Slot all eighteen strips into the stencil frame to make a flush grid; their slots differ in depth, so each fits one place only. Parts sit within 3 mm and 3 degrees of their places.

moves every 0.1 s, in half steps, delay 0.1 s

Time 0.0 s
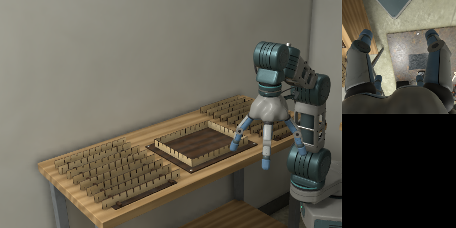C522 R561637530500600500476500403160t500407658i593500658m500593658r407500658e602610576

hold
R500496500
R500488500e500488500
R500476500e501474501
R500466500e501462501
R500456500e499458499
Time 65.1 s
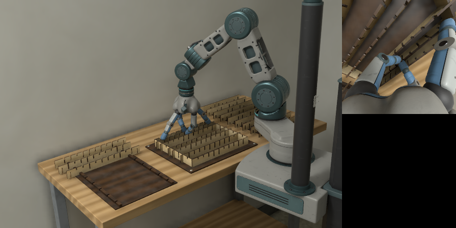C522 R508682667498600503439496579000t500494656i617500644m500510656r384500645e558570638

R500498500t500498500i499500500m500502500
R500494500t500496500i497500502m500504500r503500502
R500488500t500486501i499500500m500511500
R500480500t500484501i505500496m500513500r495500496
R497468497t500484501i507500495m500512501r492500493
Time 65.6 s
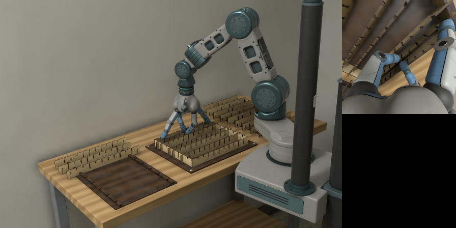C522 R508680667498600503439496579011t500486656i616500644m500517656r386500646e559570638

R490462493t500487501i506500495r492500493
R466466477t500498501m500499501
R440474461499500499500t500503501
R411486442t500505500i501500499r498500498
R391496431499500499500t500503500m500498500r499500499
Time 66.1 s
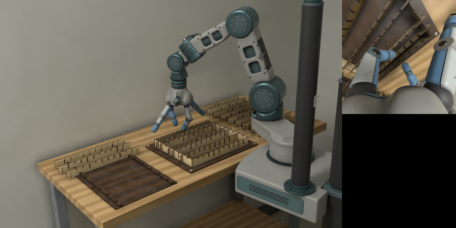C522 R499672661498600503439496579029t500476658i624500639m500523657r377500639e558569634

R381502424499500499500
R380502420
R381500421499500499500
R381500421
R380500423499500501500
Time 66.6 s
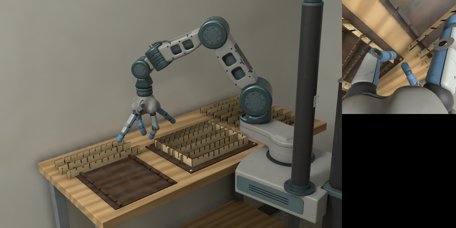C522 R467672640500600501439499580025t500478657i624500638m500522657r376500638e533575626

R382500423499500501500
R389502427
R398504432499500501500e419560462
R419506448
R445510468
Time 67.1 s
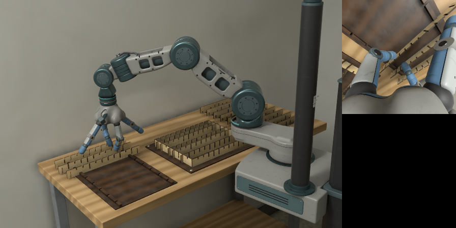C522 R437672621501600500440501580025t500478657i624500638m500522657r376500638e509588615

R470512482
R487514493
R497512500
R499508501
R500504500500500500500
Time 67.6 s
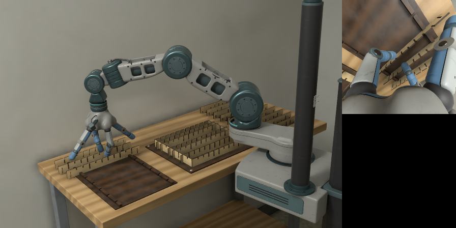C522 R432676617500600500440500580025t500478657i624500638m500522657r376500638e502595612

hold
hold
R500508500t500505500m500495500
R500520500
R500526500t500505500m500495500
R500526500t500505500m500495500
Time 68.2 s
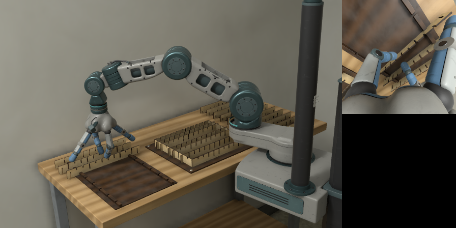C522 R431678617500600500440500580019t500481658i624500638m500519657r376500638e501596612

R500520500t500505500m500495500
R500514500t500505500m500495500
Rt500505500m500495500
Rt500505500m500495500
Rt500505500m500495500
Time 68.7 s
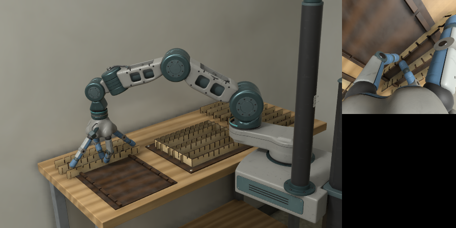C522 R431683617500600500440500580004t500489658i624500638m500512658r376500638e500597612

R500498500t500505497m500492496
R501488501t500516489i497500502m500475482r504500503
R500474500t500526480i494500505m500461467r507500506
R500460500t500529478i493500506m500459462
R503452500i493500505r507500505
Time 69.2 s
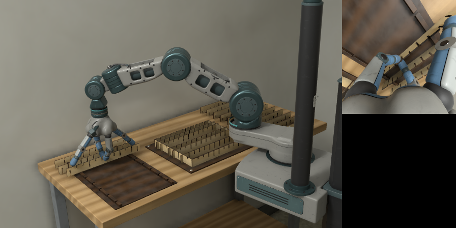C522 R431680617500600500440500580000t500492656i621500641m500509657r380500641e501596612

R508456503i493500505r507500505
R521468504i493500505m500459463r507500505
R550482507i493500505r507500505
R582494511
R610498517500500500500r507500505
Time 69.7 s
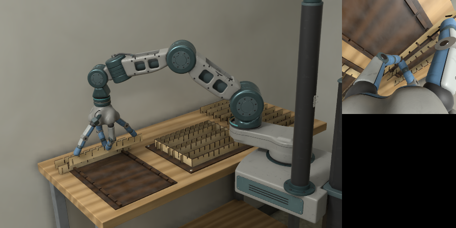C522 R437671618500600500440500580000t500493656i618500643m500508657r384500645e507589613

R623498518501500501500
R629498518
R630500519
R632500521i493500505r507500505
R630500519501500499500e610468522
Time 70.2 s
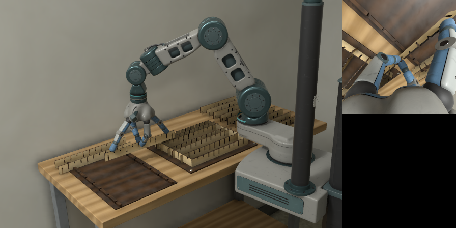C522 R469671623498600501440498580000t500493656i617500643m500508657r385500646e534572618

R630498519
R630498519
R629500518
R629500518501500499500
R626500518
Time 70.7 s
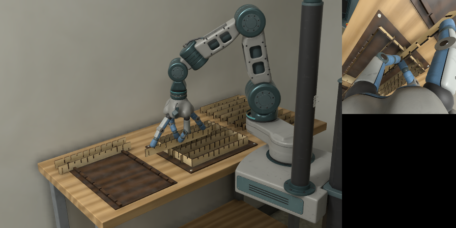C522 R504671627498600502440497580000t500493656i617500644m500508657r385500646e565565623

R619500517e615500518
R598500515e595500518
R575500513499500499500
R542504506
R518506501
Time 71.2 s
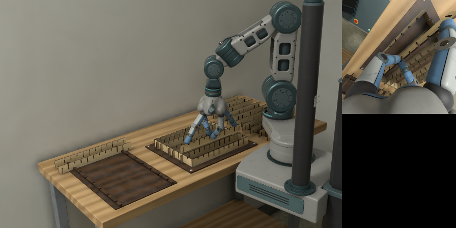C522 R532671632497600503440495580000t500493656i617500644m500508657r385500646e593564626

R507508501501500499500
R503510500
R500508500
R500504500
R500502500
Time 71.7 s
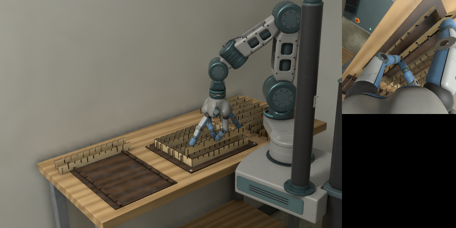C522 R535673632497600504440495580000t500493656i617500644m500508657r385500646e594564626

Rt500527480m500459462
hold
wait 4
R500502500499500499500
R500506500497500497500
R499508499
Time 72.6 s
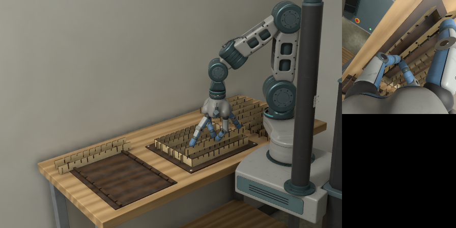C522 R535673632498600504440496580000t500492656i617500644m500508657r385500646e594564626

R499510499
R500510500
R501510501
R500510500
R500512500
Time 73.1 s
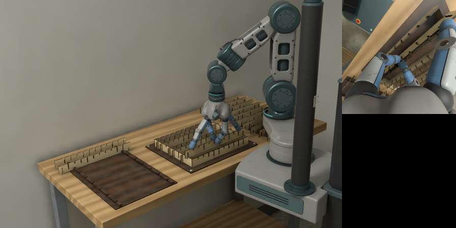C522 R535676632499600503440497580000t500492656i617500644m500508657r385500646e591564626

R500512500
R500512500
R500510500
R500510500
R500510500e494504503
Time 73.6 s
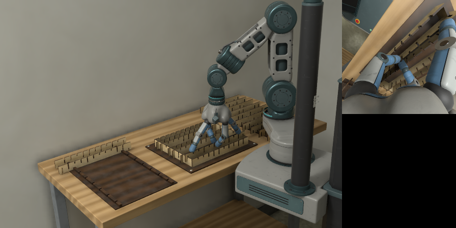C522 R535679632499600503440497580000t500492656i617500644m500508657r385500646e588564626

R500512500e496506501
R501510499
R500510500m500458461
R500506500
hold
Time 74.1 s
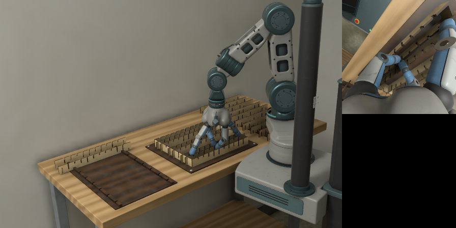C522 R535682632499600503440497580000t500492656i617500644m500508657r385500646e586565626

hold
Rt500514491i497500503m500476483r504500503
R500500500t500501500i499500500m500501500r499500500
R500498500t500498500i499500500m500502500r501500500
R500494500t500496500i500500499m500504500r501500500
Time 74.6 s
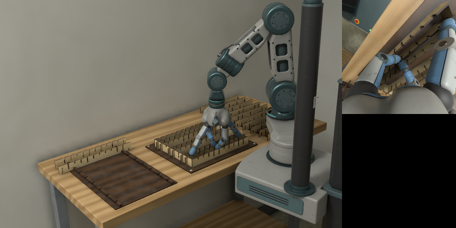C522 R535682632499600502440497580000t500492657i617500643m500510657r384500645e586565626

R500488500t500489500i501500500m500510500r498500499
R500480500t500485500i504500497m500513500r494500495
R497468500t500486500i505500496m500511500r493500494
R489462500t500489501m500507500r495500495
R463466497t500499501i503500497m500501500
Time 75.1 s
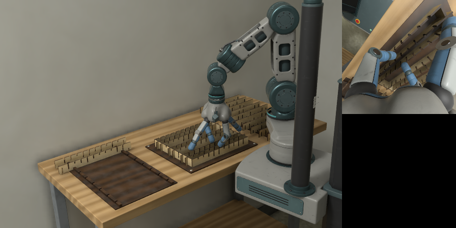C522 R534676632498600503440497580028t500476656i621500640m500522657r379500641e590565626

R434476496499500499500t500503501r498500498
R401488495
R380496493t500503500i500500501e395520503
R370500492t500501500r499500499e387524500
R370502492i501500500e385524496
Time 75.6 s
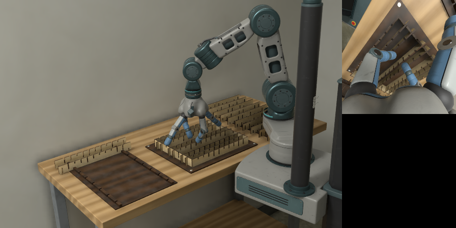C522 R511672631500600502440499580026t500478657i624500638m500522657r377500639e575567626

R366502491499500501500e388530496
R367500492
R370498492
R367500492
R366502491
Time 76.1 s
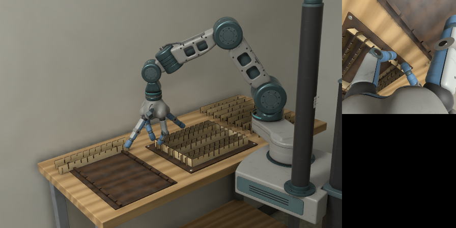C522 R476672629500600501440500580025t500478657i624500638m500522657r376500638e544576625

R367500492499500501500
R367500492
R368502493
R376502492
R387502492
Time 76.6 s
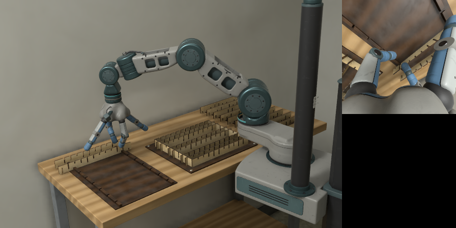C522 R440672627501600500440501580025t500478657i624500638m500522657r376500638e513591621

R412508495
R438512497
R466512500
R484514499
R494512500
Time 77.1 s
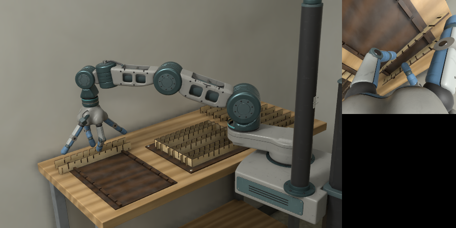C522 R423674626500600500440500580025t500478657i624500638m500522657r376500638e494609615

R499508501500500500500
hold
hold
hold
R500510500t500505500m500496500
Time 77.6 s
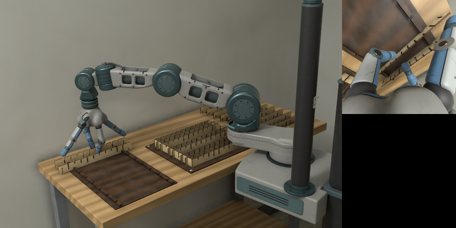C522 R422676626500600500440500580025t500478657i624500638m500522657r376500638e493611615

R501520501
R501526501t500505500m500496500
R500526503t500505500m500496500
R500522500t500505500m500496500
R500514500t500505500m500496501
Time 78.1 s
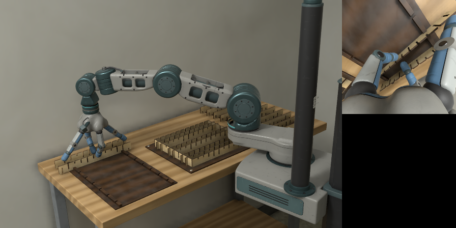C522 R423682626500600500440500580013t500485658i624500638m500517657r376500638e493612615

Rt500505500m500496501
Rt500505500m500495500
Rt500505500m500494500
R499498499t500504500m500494500
R500488500t500506497m500491495
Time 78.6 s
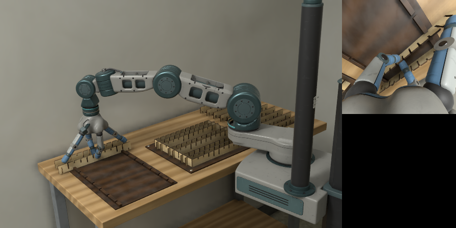C522 R422683626500600500440500580001t500492658i624500638m500512658r376500638e493612615

R501476499t500517488i497500503m500474481r503500503
R500460500t500527479i494500506m500461466r506500505
R501452501t500529477i493500506m500458462r507500506
R508456503i492500506r507500505e511486506
R524466507i493500506r507500505e524472515
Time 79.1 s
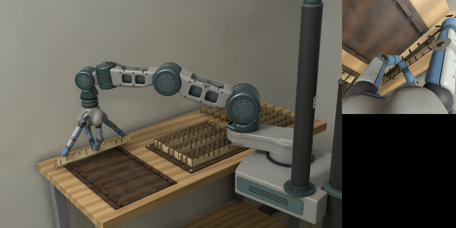C522 R423674626500600500440500580000t500494656i619500643m500510657r381500642e494610615

R554482520500500500500i493500505r507500505
R585494531i493500505r507500505
R613498539500500500500
R629498543501500501500
R636498545i493500505
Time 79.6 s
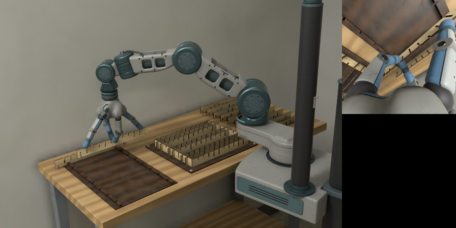C522 R443671633499600501440499580000t500494656i617500644m500510657r382500643e511594623

R637498546
R636500545499500499500
R636500545
R636500545501500499500
R634500546
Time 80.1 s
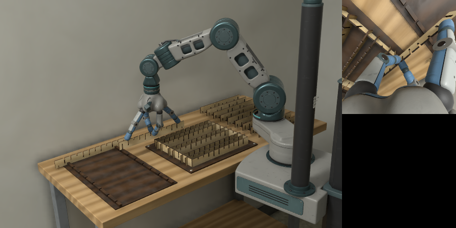C522 R480671645498600502440497580000t500494656i616500645m500510657r382500643e543577631

R630500545
R623500541
R602500534501500499500
R578502527
R545504517
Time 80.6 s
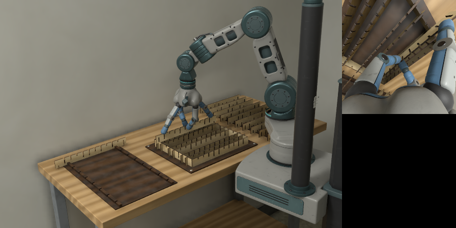C522 R511671655497600504440495579000t500494656i616500645m500510657r382500643e570569633

R523506508
R507510504
R501510501
R500508500
R499506499
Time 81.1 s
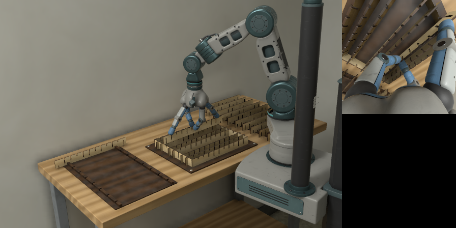C522 R516673657498600503440496580000t500494656i616500645m500510657r382500643e574568633

hold
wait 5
R501502501
R503506500499500501500
R504508499
R503508500
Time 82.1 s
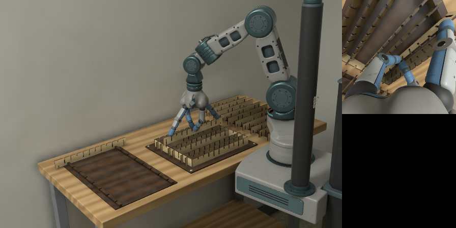C522 R516674657498600503440496580000t500494656i616500645m500510657r382500643e574569633

R501510499e501508504
R499512499
R501512499
R500512500
R500510500
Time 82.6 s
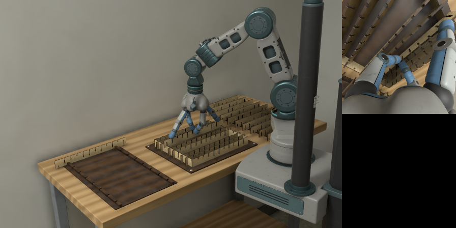C522 R516677657497600503440496580000t500494656i616500645m500510657r382500643e573570634

R500510500
R500512500
R500512500
R500510500
R500510500
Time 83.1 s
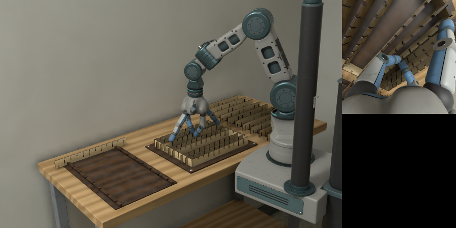C522 R516680657497600503440496580000t500494656i616500645m500510657r382500643e572571635

R500510500t500527479i493500505m500458462
R500508500
R500506500
hold
hold
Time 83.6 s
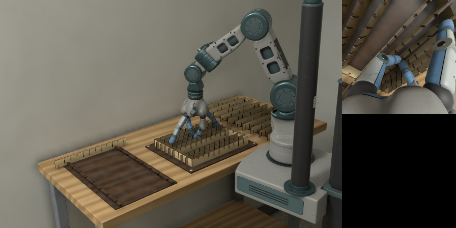C522 R516682657497600503440496580000t500494656i616500645m500510657r382500643e570571635

Rt500521485i495500504m500466473r505500504
Rt500508496i498500501m500487493r502500501
R500500500t500499500i499500500m500501500r501500500
Rt500497500i500500499m500503500r501500500
Rt500495500i500500501m500505500r501500501
Rt500484500i501500500m500514500
Rt500482501i503500498m500516500r496500497
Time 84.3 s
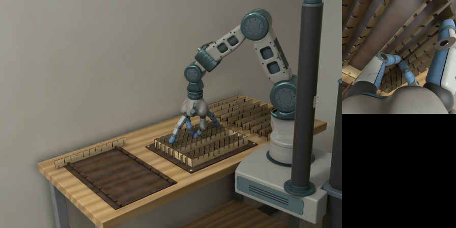C522 R516682657497600503440496580000t500492656i617500644m500511657r381500642e570571635

Rt500480502i504500497m500518501r495500496
Rt500480505i506500494m500519504
Rt500480506m500519506r497500498
Rt500480508m500520508
Rt500479508m500522508
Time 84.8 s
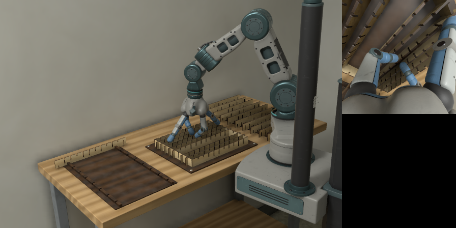C522 R516681658497600503440496580012t500484652i622500640m500515651r377500639e571571635

Rt500478509m500524509
Rt500477509m500525510
Rt500476510m500527511
Rt500475510m500529511
Rt500474509m500531511
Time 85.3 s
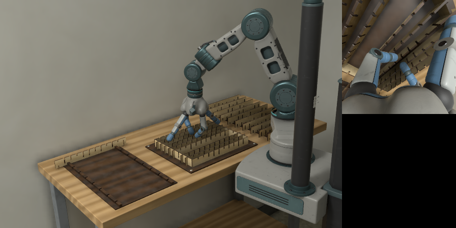C522 R516681658497600503440495580014t500483654i624500638m500515653r376500638e571571635

Rt500473508m500533510
Rt500472508m500534510
R506512494t500471508m500536510
R506508494t500470508m500538510
R506502494t500470508m500539510
R506494491t500470507m500539509
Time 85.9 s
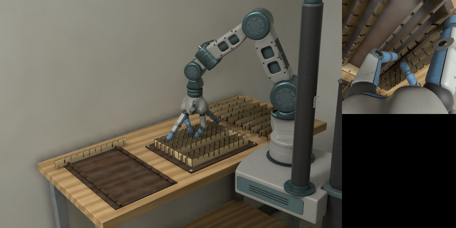C522 R516680658496600503440495580017t500481657i624500638m500517655r376500638e572571635

R501480493m500539508
R494472492m500509502
R467468490500500500500t500496501m500479496
R438474489501500501500t500519495m500472494
R405488485t500523494m500479494
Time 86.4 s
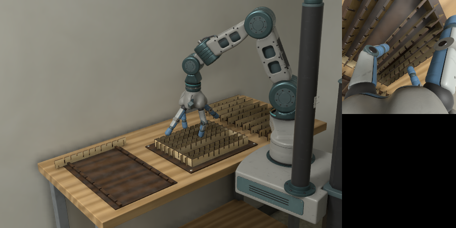C522 R513673656497600503440496580071t500454664i624500638m500544663r376500638e572570634

R385496479501500501500t500516495m500489496
R375500478
R373500478504500501500t500503499
R373500478m500499500
R373500475503500503500
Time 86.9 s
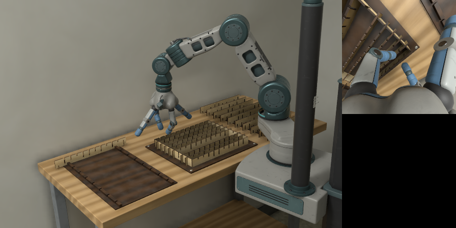C522 R483671652497600504440495580027t500477658i624500638m500523657r376500638e549576633

R373500478
R373502478503500503500
R373502478504500504500
R374500476
R381500481504500504500
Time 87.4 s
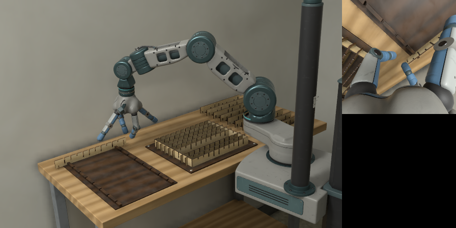C522 R449672646496600506440493580025t500478657i624500638m500522657r376500638e520589628

R391504482
R414508485
R441512489
R467512496503500503500
R486512500
